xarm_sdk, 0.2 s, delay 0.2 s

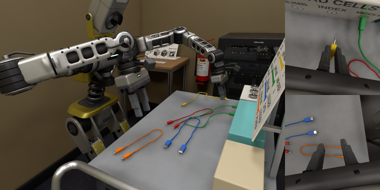R 414 -262 1028, 29 0 -96, 0 -100 0, 36. L 569 271 907, 29 -4 -96, -10 -99 1, 11. Base. Camera 701 -727 1292, -49 79 -37, 86 51 -3
right.set_servo_cartesian([413.5, -262.3, 1027.7, -179.8, -17.1, 0.1])
right.set_gripper_position(280)
left.set_servo_cartesian([568.7, 271.3, 907.1, 179.7, -16.8, -5.9])
left.set_gripper_position(84)
base.move(0.0, 0.0, 0.0)

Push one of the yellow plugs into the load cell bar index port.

right.set_servo_cartesian([413.6, -262.4, 1027.6, -179.8, -17.1, 0.0])
left.set_servo_cartesian([603.6, 281.1, 901.0, 179.9, -17.1, 0.2])
left.set_gripper_position(0)
